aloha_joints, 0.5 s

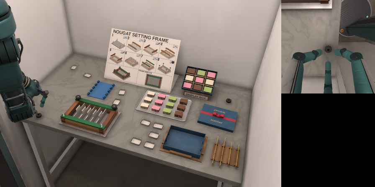R joints -112 14 81 -40 -88 -101, 1 392 67, 0 0 -100, -86 -52 0, 38, tips 0 -27 152, 24 14 152, -24 14 153. Torso joints 845. Base. Camera 381 -724 1012, 10 77 -63, 99 -14 0
[-1.948, 0.248, 1.421, -0.690, -1.539, -1.759, 0.26, 0.000, -0.027, 0.152, 0.024, 0.014, 0.152, -0.024, 0.014, 0.153, 0.845, 0.000, 0.000, 0.000]

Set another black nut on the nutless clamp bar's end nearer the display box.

[-1.948, 0.257, 1.290, -0.696, -1.445, -1.680, 0.26, 0.000, -0.027, 0.152, 0.024, 0.013, 0.152, -0.024, 0.014, 0.152, 0.845, 0.000, 0.000, 0.000]
